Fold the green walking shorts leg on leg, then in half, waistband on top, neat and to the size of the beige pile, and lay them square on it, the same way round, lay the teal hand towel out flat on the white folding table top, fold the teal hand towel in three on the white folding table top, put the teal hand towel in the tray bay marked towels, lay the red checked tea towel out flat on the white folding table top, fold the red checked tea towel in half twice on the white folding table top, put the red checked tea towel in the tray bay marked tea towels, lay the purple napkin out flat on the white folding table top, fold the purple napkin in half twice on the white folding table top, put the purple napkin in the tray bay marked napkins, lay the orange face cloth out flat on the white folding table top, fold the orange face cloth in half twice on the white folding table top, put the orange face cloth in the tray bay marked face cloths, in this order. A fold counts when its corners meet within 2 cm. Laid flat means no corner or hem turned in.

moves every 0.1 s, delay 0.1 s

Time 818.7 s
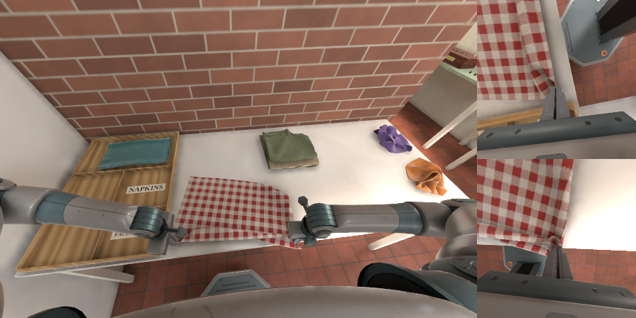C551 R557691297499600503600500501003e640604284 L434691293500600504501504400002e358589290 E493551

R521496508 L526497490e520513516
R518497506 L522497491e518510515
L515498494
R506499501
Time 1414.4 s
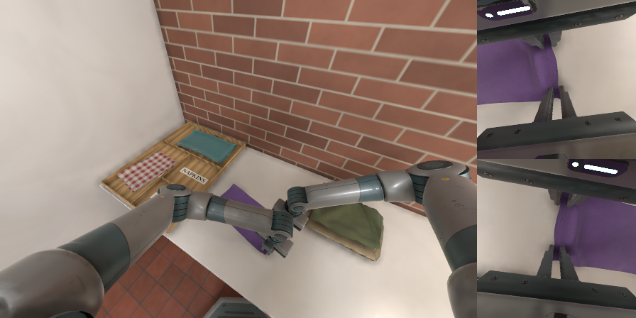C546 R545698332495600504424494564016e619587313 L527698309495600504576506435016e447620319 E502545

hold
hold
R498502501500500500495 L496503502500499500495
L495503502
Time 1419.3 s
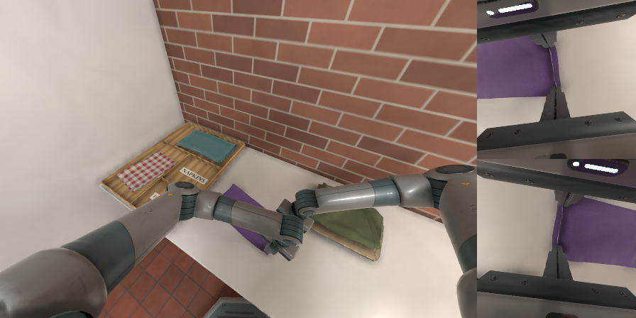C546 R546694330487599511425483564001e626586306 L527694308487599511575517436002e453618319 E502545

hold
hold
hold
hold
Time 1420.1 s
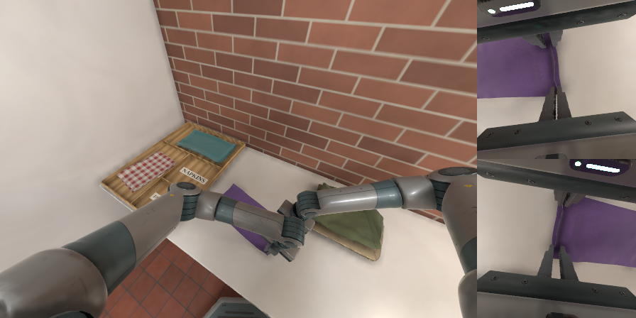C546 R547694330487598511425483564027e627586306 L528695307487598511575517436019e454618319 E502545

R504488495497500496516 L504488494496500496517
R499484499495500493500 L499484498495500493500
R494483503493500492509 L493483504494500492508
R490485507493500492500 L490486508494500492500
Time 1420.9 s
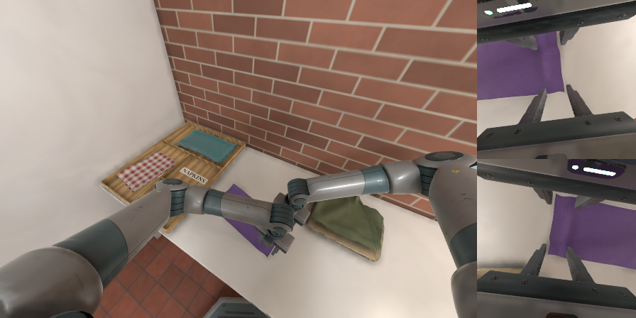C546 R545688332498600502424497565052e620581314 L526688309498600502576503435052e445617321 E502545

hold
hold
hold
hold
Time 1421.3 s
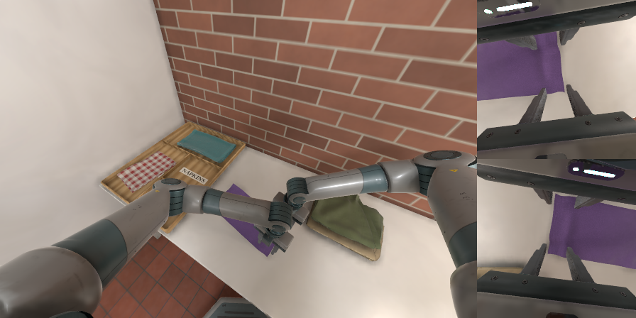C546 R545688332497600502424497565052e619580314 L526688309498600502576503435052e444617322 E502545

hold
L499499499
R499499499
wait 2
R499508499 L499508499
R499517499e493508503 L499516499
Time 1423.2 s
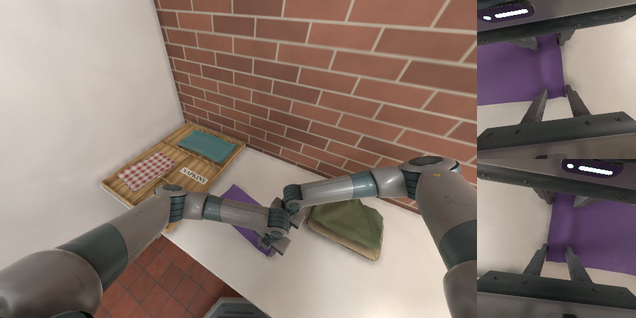C546 R544698333498600502424497565044e616586315 L526698310498600502576503435043e444621319 E502545

R497505501501500501494 L496505501500500500494
R496505502 L495506502
R496505502501500501495 L495506502500500500496
R496505503 L495506503
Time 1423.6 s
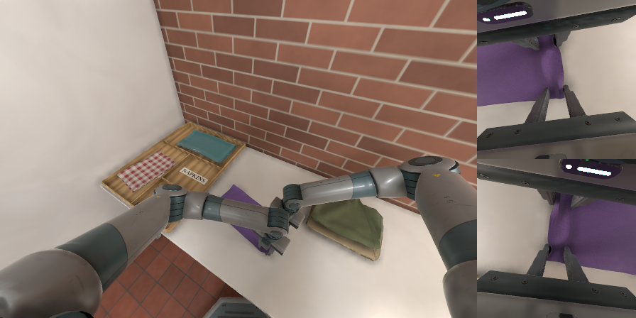C546 R544698333498600502424497564034e615586316 L525698311497600502576504435034e443621320 E502545

R496505503501500501495 L495506503500500501495
R495504503 L494506503
R496504502 L495506502
hold
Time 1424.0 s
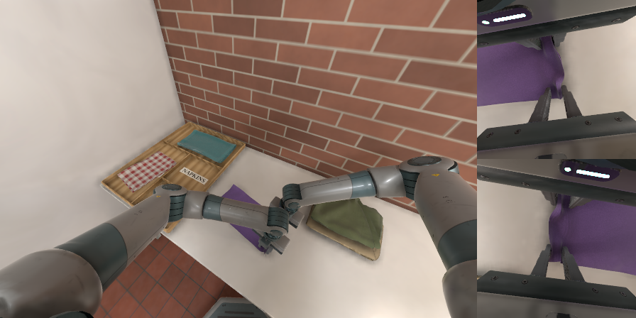C546 R543698334497600502424497564029e615586316 L525698311497600503576504435029e443621320 E502545

hold
R496504502501500501494 L495506502501499501495
R496504502501500502490 L495506502501499501490
R497504501 L496505500
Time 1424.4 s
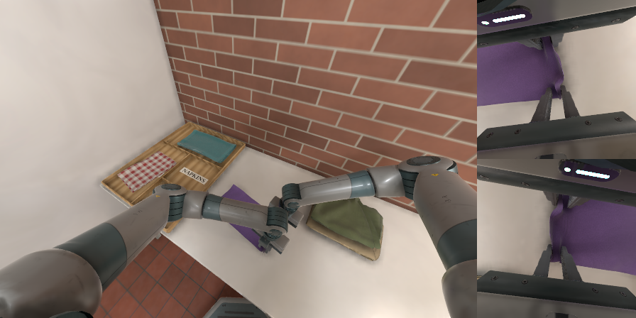C546 R543698334497600503424496564019e615586316 L524698312496600503576505435019e444620320 E502545

R498504501501500501495 L496505500501500501495
R497504501502500501500 L496506501
R497504502502500502494 L496506501501500501495
R496504503 L495506501501500502500
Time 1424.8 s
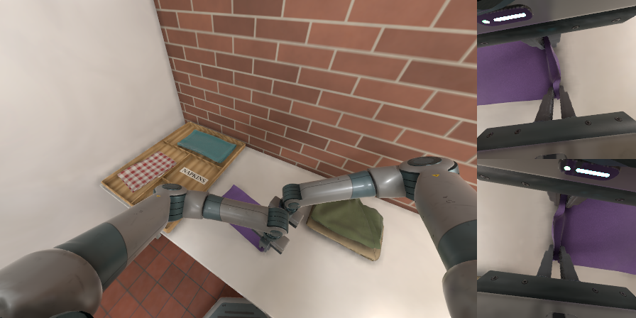C546 R542698335496600504424494564014e615587316 L524698312495600504576506435013e443620320 E502545

R495503503502500503493 L495505501502500502495
R495502503 L494504502502500502500
R494501504503500503493 L493503503502500502495e502497502
R493500504 L492502503
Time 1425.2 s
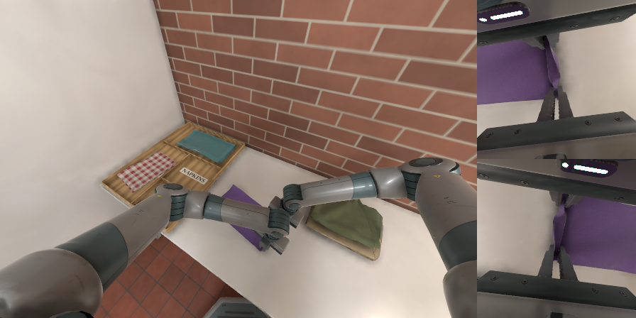C546 R542698335495600504424493564013e615587316 L523698312494600506576509435006e444620320 E502545

R492500505 L493501503
R494499503502501502494
R496499501501501502494
R498500500501500501494
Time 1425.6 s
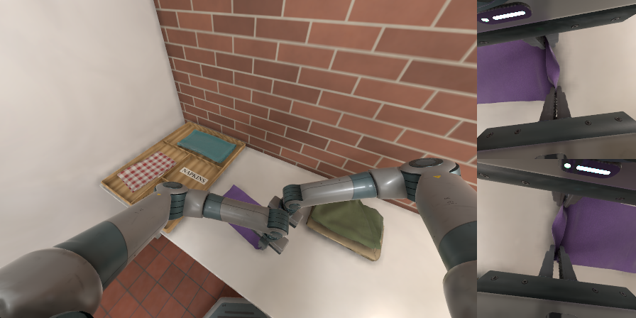C546 R541698335493600506424491564011e616587314 L522698312493600507576510435004e444619320 E502545

L498501499500500501490
hold
hold
hold
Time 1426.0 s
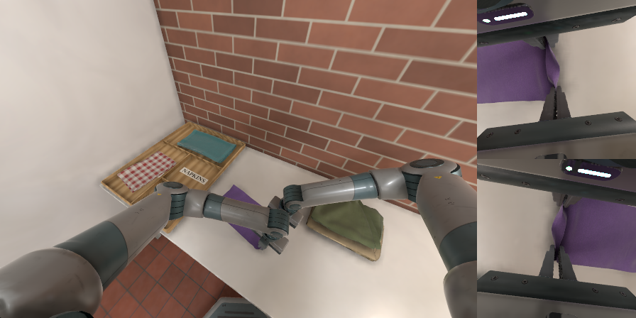C546 R540698335492599507424490564011e616587314 L522698312492599507576511435003e444619320 E502545

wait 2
R499498499500501500500 L498499499
R499495499 L498496499500501499500
R498491499499502499500 L497492500499501498500
R498486500498502498500 L497487501
R496481502498501497500 L496482502498501498500
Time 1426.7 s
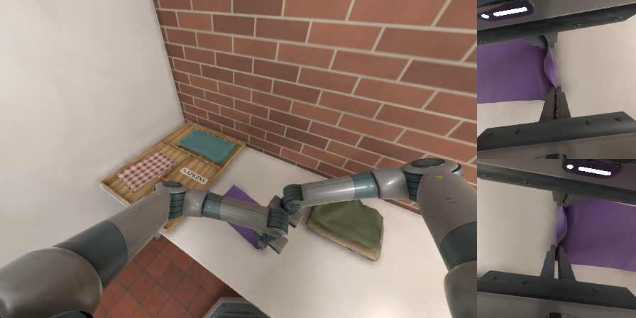C546 R540696335493600506425491565008e616586314 L521696312493600506575509435003e443618320 E502545

R494477504498501497500 L494478503497501497500
R492474505497500496500 L492475505497501497500
R490472507496500496500 L491473507496500496500
R487470509496500495500 L488471509496500495500
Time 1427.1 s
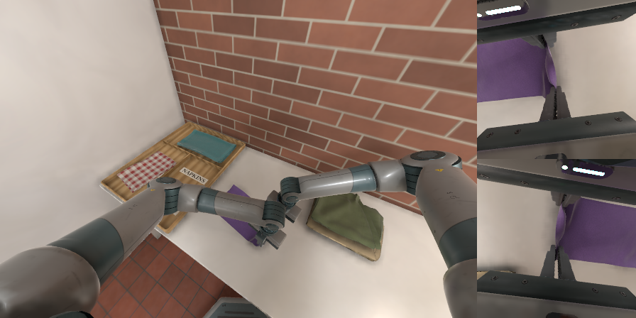C546 R538689337496600503425495566003e614582318 L520689314496600503575505434003e438615323 E502545

R485469512496500495500 L486470510495500495500
R485472511496500495500 L486472510496500495500
R486477510496500496500 L487477509497500496500
R491485506 L491485505498500498500
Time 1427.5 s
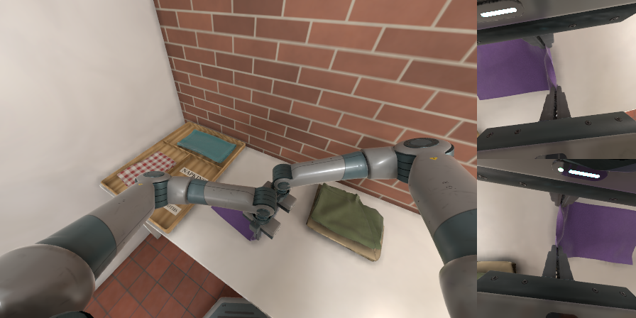C546 R535681340501600499425501566003e609577322 L516681317501600499575499434003e432612325 E502545

R494492503
L498496500
hold
hold
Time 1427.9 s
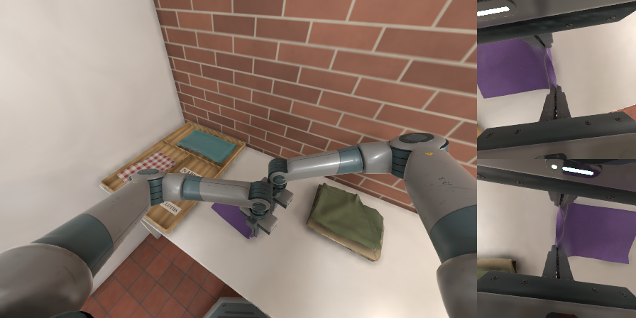C546 R533678341502600497425504566003e606575324 L515679318502600498575497434003e429610326 E502545

R499499499
R498498500 L498499500
R496492503500500499500 L495494503499500499500e492493504
R492485507498500497500 L490488508498500497500
R486479513497500496500e476485514 L485481514496500496500
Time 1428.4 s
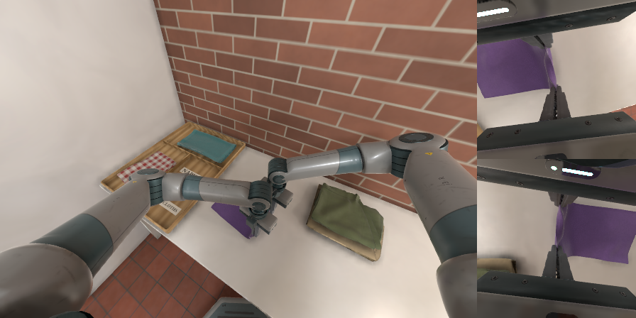C546 R532677342503600497425504566003e604574325 L514678319503600498575496434003e427608326 E502545

R480476517496500495500 L481478518495500495500
R476478519495500494500 L477478522495500494500
R474482520495500494500 L474481523495500494500
R472487521495500494500 L473485524495500494500
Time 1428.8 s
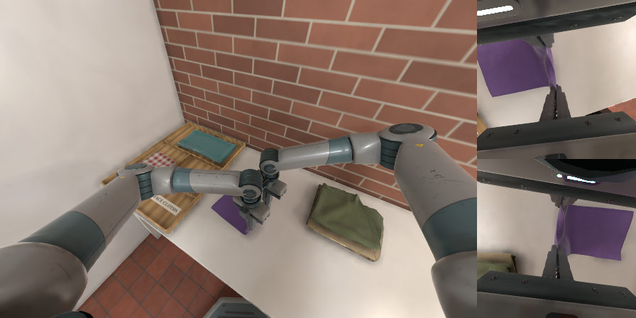C546 R527671347508599493425511566003e594570330 L509672325508599493575489434003e417604327 E502545

R472490522495500494500 L472488524495500494500
R476494519496500495500 L475492521496500495500
R480496516497500496500 L479495517497500496500
R487497510 L486498510498500497500
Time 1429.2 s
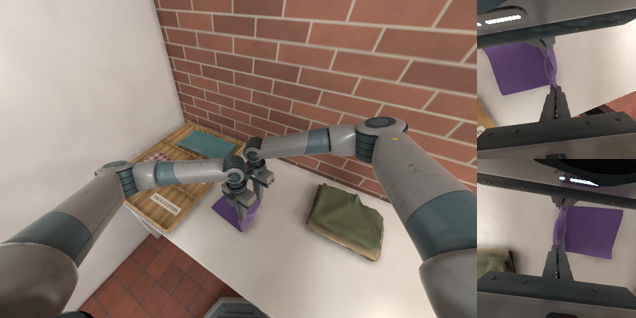C546 R520668353514598488426518565003e584570333 L501669331513598488574482435003e409602326 E502545

L493499505
hold
hold
hold
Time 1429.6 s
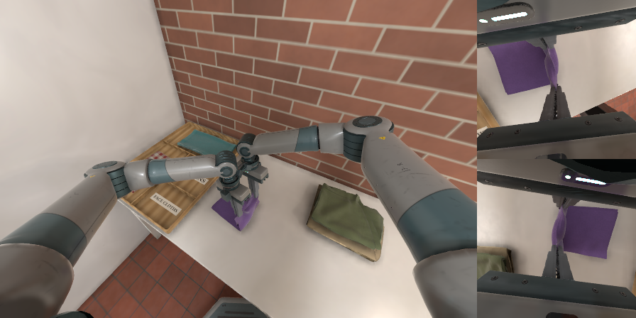C546 R516668356516598486427521565003e579570334 L498668334516598486573479435003e405601325 E502545

hold
hold
R501500499
R502500499 L501499499
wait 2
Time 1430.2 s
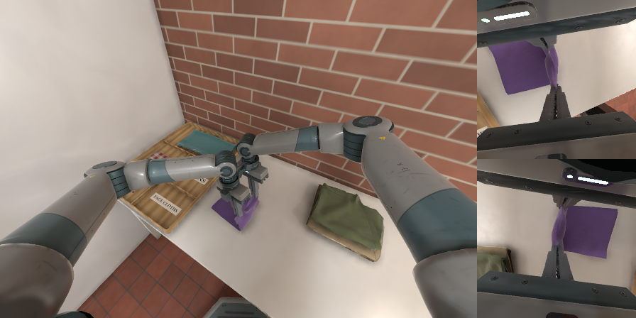C546 R516668356515598486427521565003e579570334 L498668334516598486573479435003e405601325 E502545

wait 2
R500499498 L501499498
R501499498 L502499497 B501501500
R503499497 L503499496 B502502500
R504499496 L504500496 B503503500
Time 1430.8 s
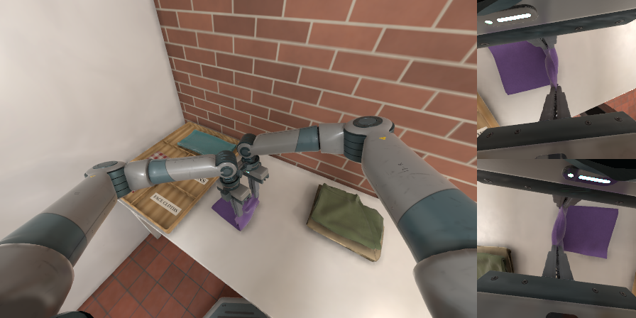C546 R517668356515598486426521565003e579570334 L498668334516598486573479435003e405601325 E502545

R506499494 L505500495 B504504500
R507499493 L507500493 B504506500
R508499492 L508499491 B505507500
R509499490 L510499490 B506508500
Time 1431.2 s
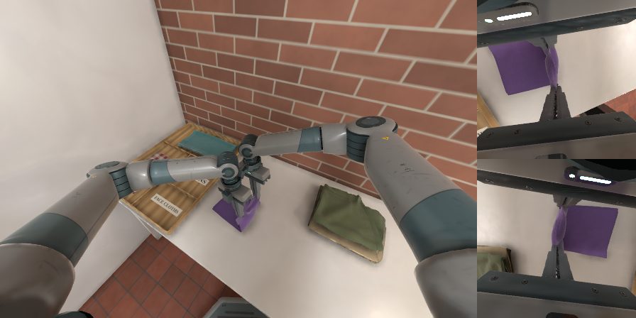C546 R518668354515598486426520565003e581570334 L500669332516598486573479435003e406602325 E502545

R511499489 L511499489 B507508500
R513499489 L513500489 B508509500
R514499488 L514499488 B508510500
R515499487e514496497 L515499487 B509511500
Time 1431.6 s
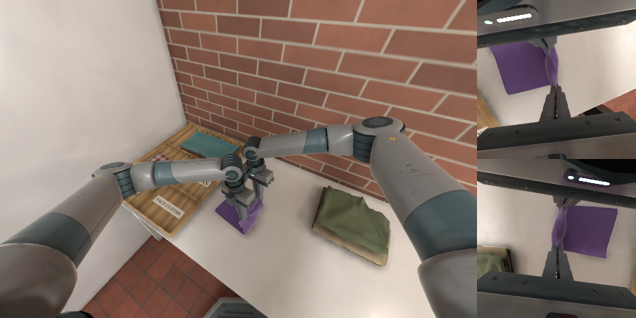C546 R522668352515598487426520565003e585570333 L504668330516598486573479435003e409603326 E502545

R516499485 L515499485 B509511500
R516499485 L516499485 B510512500
R518499485 L517499484 B510512500
R517499484 L517499484 B511513500
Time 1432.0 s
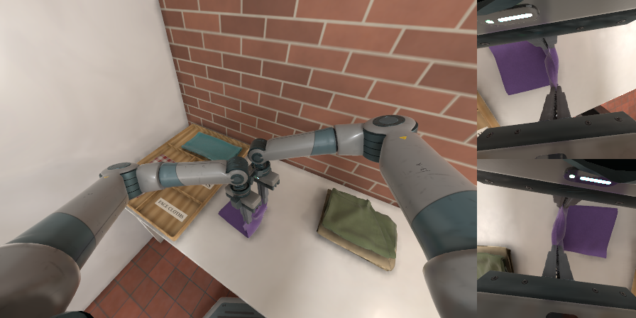C546 R527667348515598487426520565003e591568332 L509668325516598487573479435003e414604327 E502545

R518499483 L517499484 B511513500
R518499483 L518499484 B511513500
R518499484 L518499484 B511513500
R519499483 L519499483 B511513500
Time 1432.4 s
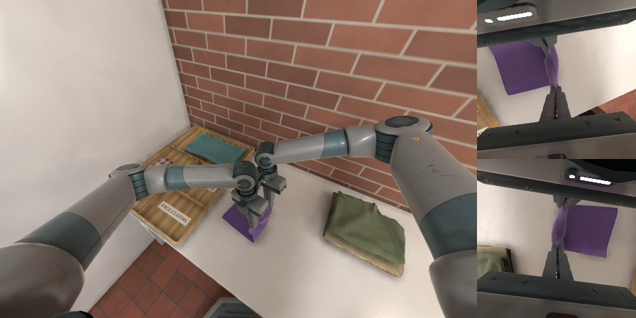C546 R533667343515598487426520565003e597567330 L514668321516598486573479435003e419606327 E502545

R518499483 L519499483 B510513500
R518499483 L518499483 B510513500
R517499484 L517499483 B510512500
R517499484 L516499484 B510512500
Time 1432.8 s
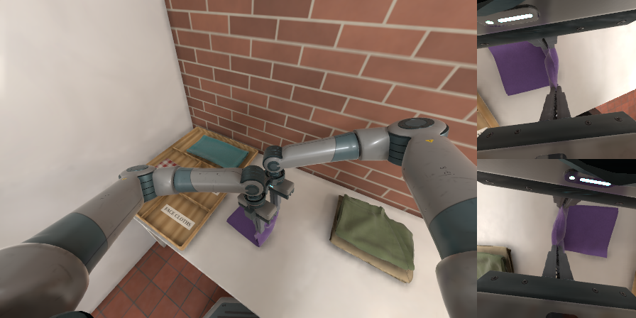C546 R538667338515598487426520565003e603567327 L520668316516598486573479435003e425608327 E502545

R516499485 L516500485 B509511501
R515499485499501499500 L515499486 B509511500
R514499486 L514499487e516500501 B509510500
R514499488 L513499488500501500500 B508510500
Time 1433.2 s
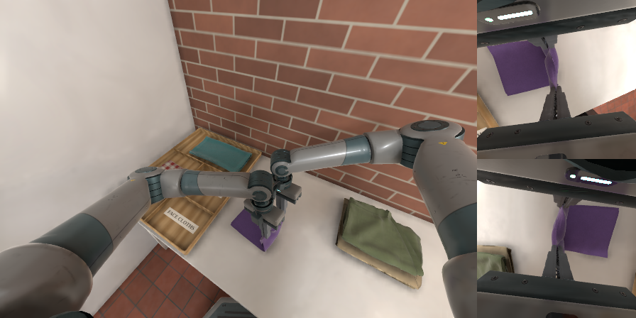C546 R543667334515598486427520565003e608567324 L524668312516598486573479435003e429609326 E502545

R512499489500500500500 L512499489 B507508500
R511499489e509497495 L511499489 B506507500
R510499490 L510499490 B505507500
R508499491 L508499491 B504506500
